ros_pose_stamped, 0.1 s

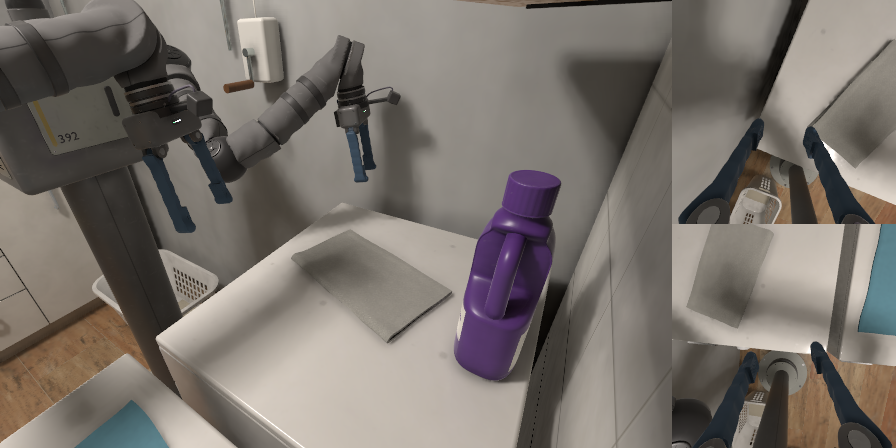R 489 -28 1053, 19 7 -98, 25 -97 -2, 82. L 561 378 995, 17 7 -98, 25 -97 -3, 63. Camera 948 -305 1303, -50 70 -51, 83 56 -3
right_pose: {position: {x: 0.4894, y: -0.0285, z: 1.0533}, orientation: {x: -0.987, y: -0.127, z: -0.099, w: 0.023}}
right_gripper: {position: 0.0821}
left_pose: {position: {x: 0.5610, y: 0.3784, z: 0.9947}, orientation: {x: -0.988, y: -0.122, z: -0.087, w: 0.023}}
left_gripper: {position: 0.0628}

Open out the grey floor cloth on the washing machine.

right_pose: {position: {x: 0.5385, y: 0.0193, z: 1.0288}, orientation: {x: -0.975, y: -0.147, z: -0.164, w: 0.042}}
right_gripper: {position: 0.0682}
left_pose: {position: {x: 0.5750, y: 0.3687, z: 0.9854}, orientation: {x: -0.979, y: -0.139, z: -0.143, w: 0.034}}
left_gripper: {position: 0.0408}
